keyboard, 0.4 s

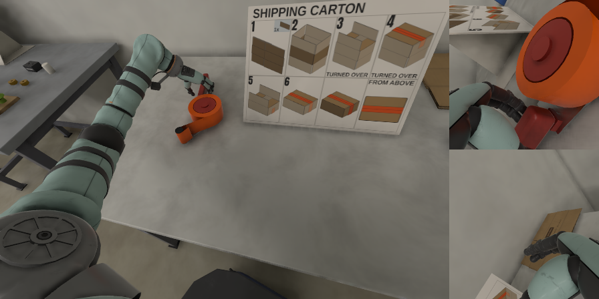R 392 65 157, -30 12 95, 92 29 25, 81, tips 13 -10 103, 18 89 104, 3 90 105. L -140 417 556, 3 97 25, -100 0 9, 48, tips 13 -9 105, 18 -70 106, 3 -69 105. Base. Head 29 40. Camera 451, -11 81 58, 99 13 0

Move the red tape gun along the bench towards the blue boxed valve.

L> f1 x9 thumb 0 -4 0 index 0 5 0 middle 0 5 0
